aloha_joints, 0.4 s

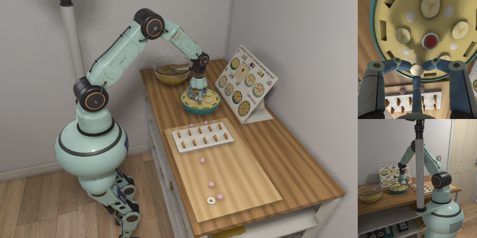R joints -16 41 92 -2 44 55, 529 154 74, 1 0 -100, 79 -61 1, 25, tips 0 -22 132, 18 9 132, -18 9 132. Torso joints 320. Base. Camera 104 -980 921, 21 74 -63, 96 -27 0
[-0.282, 0.707, 1.599, -0.033, 0.761, 0.959, 0.18, 0.000, -0.022, 0.132, 0.018, 0.009, 0.132, -0.018, 0.009, 0.132, 0.320, 0.000, 0.000, 0.000]

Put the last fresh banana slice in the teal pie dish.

[-0.277, 0.725, 1.603, -0.030, 0.737, 0.953, 0.16, 0.000, -0.021, 0.131, 0.016, 0.008, 0.132, -0.017, 0.008, 0.131, 0.320, 0.000, 0.000, 0.000]
